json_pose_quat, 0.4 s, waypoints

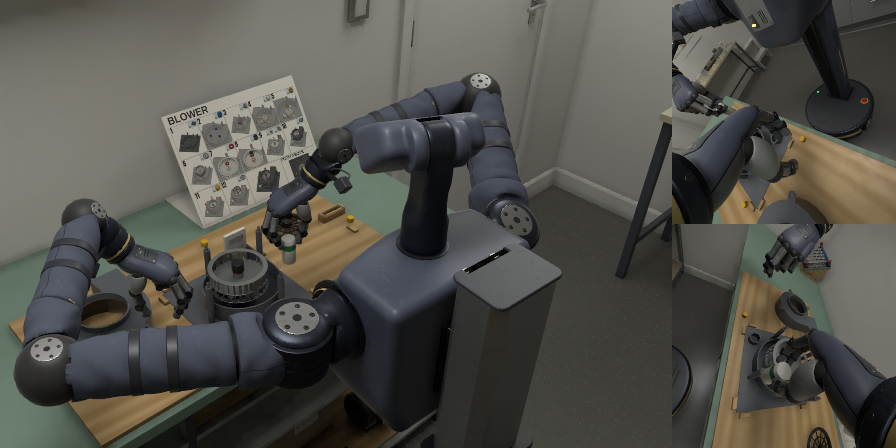R 430 -13 200, 0 0 -100, 36 93 0, 23, tips 15 28 124, 24 65 125, 6 66 125, -10 43 56, -22 42 50. L 407 286 185, 0 0 -100, 53 85 0, 40, tips 15 -19 124, 24 -74 125, 6 -75 125, -10 -41 66, -22 -39 60. Base. Camera -538 649 1050, 64 -52 -57, -62 -79 2
{"right": {"position": [0.430, -0.013, 0.200], "rotation": [0.000, -0.182, -0.983, 0.001], "gripper": 0.023, "thumb": [0.015, 0.028, 0.124], "index": [0.024, 0.065, 0.125], "middle": [0.006, 0.066, 0.125], "ring": [-0.010, 0.043, 0.056], "little": [-0.022, 0.042, 0.050]}, "left": {"position": [0.407, 0.286, 0.185], "rotation": [0.001, -0.275, -0.962, 0.000], "gripper": 0.040, "thumb": [0.015, -0.019, 0.124], "index": [0.024, -0.074, 0.125], "middle": [0.006, -0.075, 0.125], "ring": [-0.010, -0.041, 0.066], "little": [-0.022, -0.039, 0.060]}, "base": [0.000, 0.000, 0.000]}

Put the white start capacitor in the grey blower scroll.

{"right": {"position": [0.428, 0.086, 0.188], "rotation": [0.001, -0.213, -0.977, 0.000], "gripper": 0.009, "thumb": [0.014, 0.037, 0.122], "index": [0.023, 0.061, 0.124], "middle": [0.006, 0.061, 0.124]}, "left": {"ring": [-0.010, -0.041, 0.065], "little": [-0.021, -0.039, 0.060]}}
